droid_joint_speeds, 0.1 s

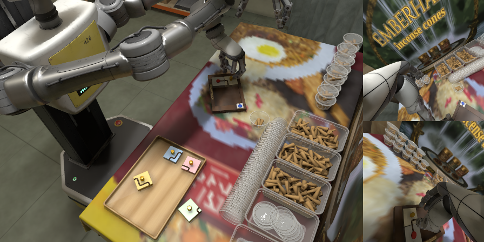R joints 111 -2 -80 61 -110 92 -85, 545 267 76, 0 -7 -100, 98 -19 2, 29, tips 15 28 134, 26 73 136, 6 74 136, -11 43 71. L joints 84 63 -37 113 77 -106 62, 624 231 324, 0 0 -100, -100 0 0, 104, tips 9 10 133, 25 -112 135, 7 -113 135, -11 -113 131. Torso joints 467. Camera 772 -470 754, -33 53 -78, 89 45 -8

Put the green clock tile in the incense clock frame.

[-0.03, 0.27, -0.02, 0.35, 0.04, 0.09, 0.24, 0.72, 0.000, 0.000, 0.000, 0.000, 0.000, 0.000, 0.000, 0.000, 0.000, 0.000, 0.000, 0.000, 0.00, 0.00, 0.00, 0.00, 0.00, 0.00, 0.00, 0.00, 0.000, 0.000, 0.000, 0.000, 0.000, 0.000, 0.000, 0.000, 0.000, 0.000, 0.000, 0.000, 0.001]
